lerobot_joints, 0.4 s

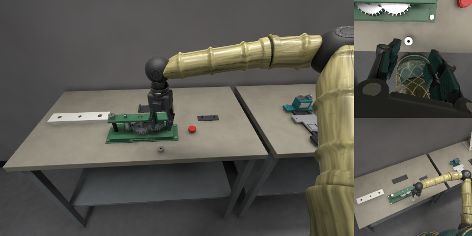R joints 113 40 70 114 104 79 97, 659 -96 173, 0 0 -100, -45 -89 0, 54. Torso joints 639. Base. Head -14 40. Camera 132 -22 646, 74 -19 -65, -25 -97 0
{"j1.pos": 112.9, "j2.pos": 39.7, "j3.pos": 70.0, "j4.pos": 114.1, "j5.pos": 104.3, "j6.pos": 78.7, "j7.pos": 96.7, "grip.pos": 48, "t1.pos": 638.7, "forward.pos": 0.0, "left.pos": 0.0, "turn_left.pos": 0.0, "pan.pos": -14.5, "tilt.pos": 40.3}

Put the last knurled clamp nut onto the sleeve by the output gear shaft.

{"j1.pos": 110.0, "j2.pos": 39.7, "j3.pos": 70.8, "j4.pos": 114.5, "j5.pos": 101.4, "j6.pos": 78.3, "j7.pos": 80.6, "grip.pos": 48, "t1.pos": 638.3, "forward.pos": -0.2, "left.pos": 0.0, "turn_left.pos": 0.0, "pan.pos": -14.4, "tilt.pos": 40.3}
